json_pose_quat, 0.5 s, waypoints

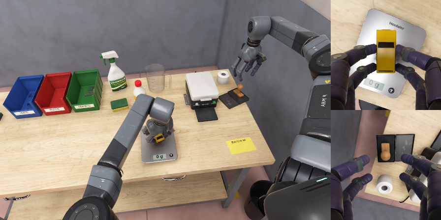R 434 -855 170, 0 0 -100, 40 92 0, 59, tips 22 -39 176, 22 39 176, -22 39 176, -22 -39 176. L 601 -321 73, 28 -12 -95, -42 -91 -1, 30, tips 22 25 175, 22 -25 175, -22 -27 175, -22 28 175. Camera 183 89 893, 44 -50 -74, -78 -62 -4
{"right": {"position": [0.434, -0.855, 0.170], "rotation": [0.001, -0.203, -0.979, 0.001], "gripper": 0.059, "thumb": [0.022, -0.039, 0.176], "index": [0.022, 0.039, 0.176], "middle": [-0.022, 0.039, 0.176], "ring": [-0.022, -0.039, 0.176]}, "left": {"position": [0.601, -0.321, 0.073], "rotation": [0.030, 0.964, -0.215, 0.152], "gripper": 0.030, "thumb": [0.022, 0.025, 0.175], "index": [0.022, -0.025, 0.175], "middle": [-0.022, -0.027, 0.175], "ring": [-0.022, 0.028, 0.175]}}

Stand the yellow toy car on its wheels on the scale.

{"right": {"position": [0.435, -0.854, 0.170], "gripper": 0.060}, "left": {"position": [0.601, -0.321, 0.049], "rotation": [0.033, 0.964, -0.215, 0.154], "gripper": 0.015, "thumb": [0.022, 0.016, 0.172], "index": [0.022, -0.013, 0.171], "middle": [-0.022, -0.011, 0.170], "ring": [-0.022, 0.011, 0.170]}}
